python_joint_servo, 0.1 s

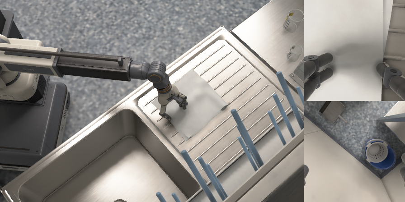R joints -18 109 225 0 -109 -72, 630 23 1022, 0 0 -100, 0 100 0, 126, tips 0 -75 146, 12 74 147, -12 74 147. L joints 85 97 256 13 -75 52, 168 927 915, 24 35 -90, 75 -66 -6, 60, tips 0 39 145, 12 -38 147, -12 -38 147. Torso joints 549. Camera 808 888 2418, -41 -4 -91, -9 100 0
right.servo_j([-0.321, 1.900, 0.225, 0.000, -1.900, -1.250])
right.gripper.move(0.126)
right.move_thumb(0.000, -0.075, 0.146)
right.move_index(0.012, 0.074, 0.147)
right.move_middle(-0.012, 0.074, 0.147)
left.servo_j([1.484, 1.687, 0.256, 0.221, -1.301, 0.909])
left.gripper.move(0.060)
left.move_thumb(0.000, 0.039, 0.145)
left.move_index(0.012, -0.038, 0.147)
left.move_middle(-0.012, -0.038, 0.147)
torso.move(0.549)

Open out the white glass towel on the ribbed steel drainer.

left.servo_j([1.485, 1.684, 0.256, 0.222, -1.299, 0.908])
left.gripper.move(0.059)
left.move_thumb(0.000, 0.037, 0.145)
left.move_index(0.012, -0.036, 0.147)
left.move_middle(-0.012, -0.036, 0.147)
